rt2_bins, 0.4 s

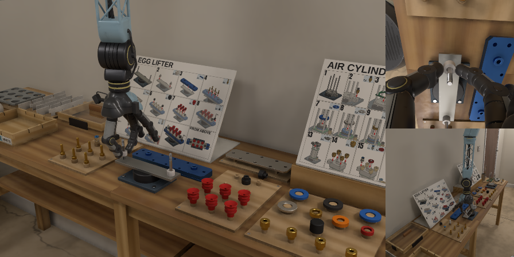R 611 85 859, 0 0 -100, 100 -5 0, 18, tips 0 -22 176, 30 111 168, 0 19 178, -30 111 168. Base. Camera -279 -722 1381, 79 50 -36, 53 -85 -1

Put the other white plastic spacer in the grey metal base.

0 128 128 120 128 128 128 250 128 128 128 128 128 128 128 128 128 128 128 128 128 128 128
